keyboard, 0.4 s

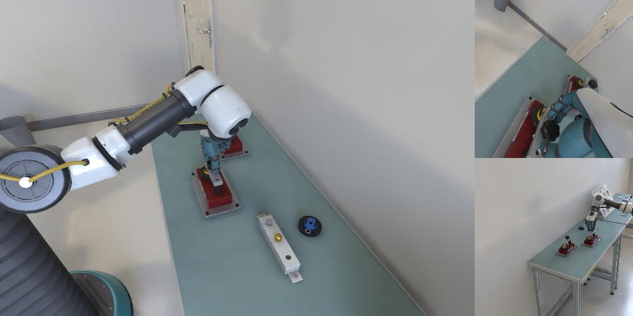R -63 433 531, 0 100 -1, -29 1 96, 36, tips 15 21 125, 24 72 125, 6 72 126, -10 41 65, -22 39 59. Base. Camera 548, 0 62 79, 100 0 0

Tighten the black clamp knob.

> q2 x1
